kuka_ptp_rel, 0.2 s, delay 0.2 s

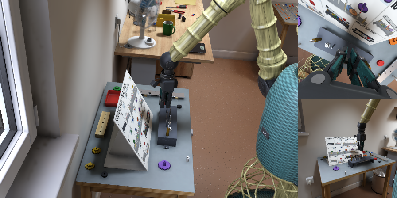R joints 160 1 -8 124 3 -36 -8, 586 -291 156, -1 1 -100, -5 -100 -1, 12. Torso joints 453. Camera 1021 1069 1123, -21 -81 -55, -98 21 7

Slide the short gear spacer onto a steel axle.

PTP_REL {A1 -0.91, A2 0.16, A3 0.09, A4 0.34, A5 0.02, A6 1.26, A7 -0.01}
GRIP(9.0)
